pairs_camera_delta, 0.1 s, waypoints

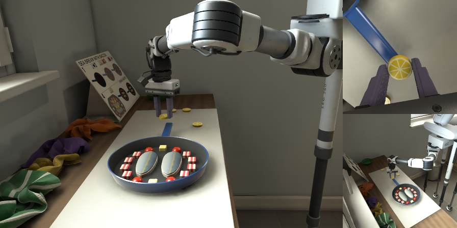R -25 -1 965, 6 95 32, -87 -11 49, 35. Base. Camera 391, -6 -95 -31

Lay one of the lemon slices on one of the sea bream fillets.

position x=-17 y=+26 z=-90 rotation rx=-0.6 ry=-8.0 rz=-2.6 grip=-1 | base forward=+0 left=+0 turn_left=+0.0
